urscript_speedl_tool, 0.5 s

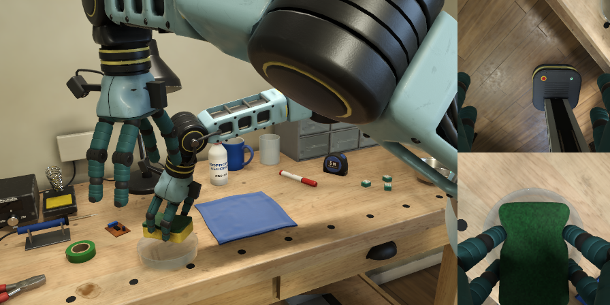R -149 445 765, -28 96 11, 37 0 93, 50, tips 19 -32 131, 19 34 132, -19 35 131, -19 -35 131. L -126 209 492, 0 100 0, 38 0 93, 112, tips 19 66 131, 19 -66 131, -19 -66 131, -19 66 131. Camera 524, -1 35 94, 100 3 0

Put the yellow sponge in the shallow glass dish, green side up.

speedl(in_tool([-0.006, 0.001, 0.031, 0.00, 0.00, 0.00]), a=5) # right
rq_move(176) # right
set_thumb([0.000, 0.000, 0.000]) # right
set_index([0.000, 0.000, 0.000]) # right
set_middle([0.000, 0.000, 0.000]) # right
set_ring([0.000, 0.000, 0.000]) # right
speedl(in_tool([0.000, 0.000, 0.000, 0.00, 0.00, 0.00]), a=5) # left
rq_move(0) # left
set_thumb([0.000, 0.000, 0.000]) # left
set_index([0.000, 0.000, 0.000]) # left
set_middle([0.000, 0.000, 0.000]) # left
set_ring([0.000, 0.000, 0.000]) # left
